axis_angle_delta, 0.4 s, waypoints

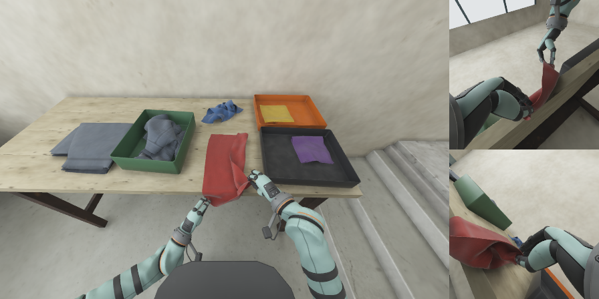R 412 -93 863, 57 29 -77, 68 36 64, 0, tips 12 34 102, 17 46 104, 3 47 104. L 368 64 778, 81 -47 -35, -30 17 -94, 0, tips 13 -34 104, 17 -44 105, 3 -44 104. Base. Head 0 40. Camera 163 0 1327, 65 0 -76, 0 -100 0

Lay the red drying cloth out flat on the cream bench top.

right position: 0.0 0.0 0.1; rotation: 0.01 0.74 0.67 1.0; thumb: 0.2 0.5 -0.2; index: 0.0 -0.4 -0.2; middle: 0.0 -0.1 0.0
left position: 0.0 0.3 2.2; rotation: 0.45 0.89 0.00 6.3; thumb: 0.1 -0.8 -0.3; index: -0.1 0.6 -0.2; middle: 0.0 0.2 -0.1
base: 0.0 0.0 0.0
